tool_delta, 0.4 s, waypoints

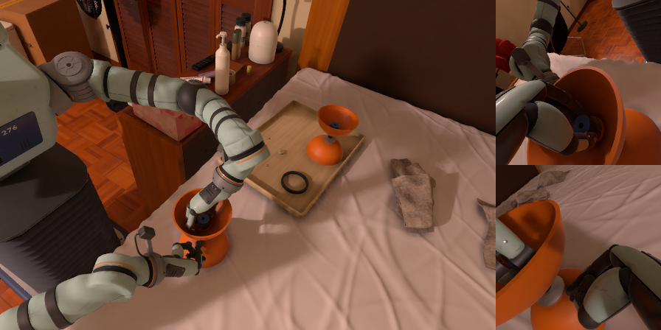R -61 633 317, 21 45 87, 87 33 -38, 0, tips 18 37 67, 15 39 104, 5 37 62. L -49 573 351, 0 100 0, 78 0 63, 19, tips 13 -23 104, 18 -56 105, 3 -55 105. Base. Camera 687, 7 74 67, 100 -9 0

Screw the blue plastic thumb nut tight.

R495503505500499501500t500500501i496525503m500500500 L499500501500500500508t501504500i500495500m500495500
